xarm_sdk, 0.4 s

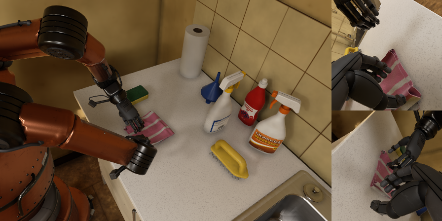R 513 119 78, 21 17 -96, -52 86 4, 26, tips 13 20 104, 17 59 105, 4 58 105, -11 59 102. L 436 253 39, 16 8 -98, -84 54 -9, 44, tips 13 -11 104, 17 -68 105, 3 -68 105, -11 -68 103. Camera 631 -305 768, -9 68 -73, 97 22 8
right.set_servo_cartesian([513.4, 119.0, 78.3, 177.8, 15.1, -149.4])
right.set_gripper_position(278)
right.move_thumb(12.7, 19.8, 104.4)
right.move_index(17.5, 59.0, 105.1)
right.move_middle(3.5, 58.5, 105.4)
right.move_ring(-10.8, 59.2, 102.2)
left.set_servo_cartesian([435.7, 252.9, 39.1, -174.8, 8.9, -121.7])
left.set_gripper_position(465)
left.move_thumb(12.7, -11.0, 104.2)
left.move_index(17.5, -67.6, 105.0)
left.move_middle(3.3, -67.7, 105.0)
left.move_ring(-10.6, -68.5, 102.6)

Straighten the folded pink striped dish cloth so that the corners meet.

right.set_servo_cartesian([513.5, 119.0, 78.1, 177.8, 15.1, -149.4])
right.set_gripper_position(279)
right.move_thumb(12.7, 19.9, 104.4)
right.move_index(17.1, 59.2, 105.0)
right.move_middle(3.0, 58.5, 104.7)
right.move_ring(-10.8, 59.3, 102.2)
left.set_servo_cartesian([439.6, 252.1, 26.9, -173.9, 8.7, -121.5])
left.set_gripper_position(467)
left.move_thumb(12.8, -10.7, 104.2)
left.move_index(17.4, -67.7, 105.0)
left.move_middle(3.3, -67.7, 105.3)
left.move_ring(-10.6, -68.3, 102.6)
